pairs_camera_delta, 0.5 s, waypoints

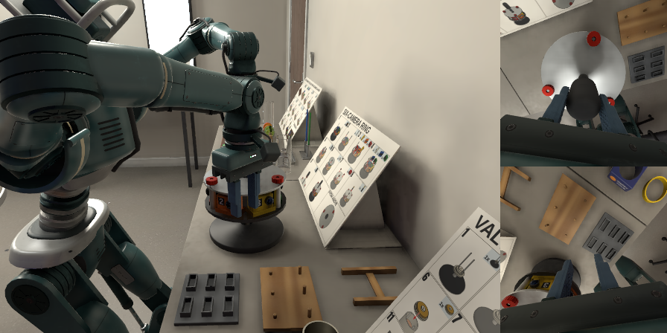R -10 75 642, 2 93 37, -70 28 -66, 36. L -14 -68 815, 2 93 37, -49 33 -80, 47. Base. Camera 505, -2 -93 -37

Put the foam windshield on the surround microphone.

R: position x=+0 y=+0 z=+0 | L: position x=+0 y=+2 z=+1 rotation rx=+0.0 ry=+0.1 rz=-0.1 grip=+11 | base forward=+0 left=+0 turn_left=+0.0
